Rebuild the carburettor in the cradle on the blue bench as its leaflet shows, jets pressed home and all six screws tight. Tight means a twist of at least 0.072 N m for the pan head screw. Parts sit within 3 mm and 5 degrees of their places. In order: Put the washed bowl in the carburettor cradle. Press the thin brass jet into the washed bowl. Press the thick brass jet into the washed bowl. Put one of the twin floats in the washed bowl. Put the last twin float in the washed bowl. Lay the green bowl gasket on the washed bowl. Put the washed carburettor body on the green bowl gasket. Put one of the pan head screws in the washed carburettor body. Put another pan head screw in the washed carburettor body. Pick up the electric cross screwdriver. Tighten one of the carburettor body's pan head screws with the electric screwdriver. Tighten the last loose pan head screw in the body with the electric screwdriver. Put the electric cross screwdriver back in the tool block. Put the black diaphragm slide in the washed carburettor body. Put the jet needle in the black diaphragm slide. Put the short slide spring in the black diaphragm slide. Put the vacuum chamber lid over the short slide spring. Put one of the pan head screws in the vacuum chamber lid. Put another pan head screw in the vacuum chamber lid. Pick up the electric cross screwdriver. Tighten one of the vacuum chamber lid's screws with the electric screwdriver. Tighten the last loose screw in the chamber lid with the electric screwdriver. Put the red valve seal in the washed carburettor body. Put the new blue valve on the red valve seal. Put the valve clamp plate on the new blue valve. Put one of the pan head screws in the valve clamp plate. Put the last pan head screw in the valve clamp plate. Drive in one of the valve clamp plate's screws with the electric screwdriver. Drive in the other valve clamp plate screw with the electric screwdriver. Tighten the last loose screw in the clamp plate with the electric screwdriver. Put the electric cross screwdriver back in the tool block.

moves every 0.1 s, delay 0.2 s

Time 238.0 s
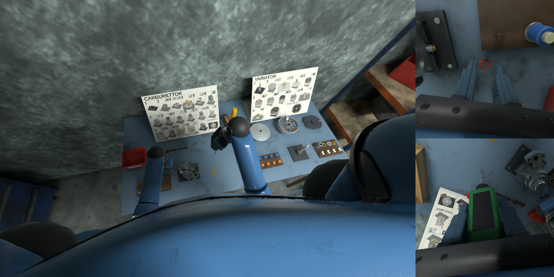C563 R511671332474595520439500421046e553652254 L443728317500600500400500504028e446652239

L500509500
L500507500
hold
hold
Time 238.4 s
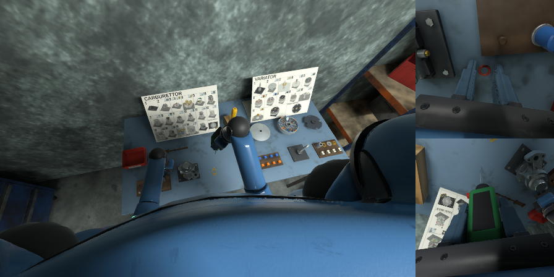C563 R511671332474595520439500421046e553652254 L443733317500600500400500504028e446652241

L500502500500500500497
L500502500500500500509
hold
hold
L500502500500500500497
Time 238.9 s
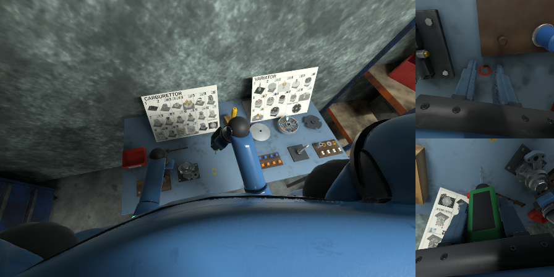C563 R511671332474595520439500421046e553652254 L443733317500600500400500504028e445652241

hold
hold
L500502499500500500497
hold
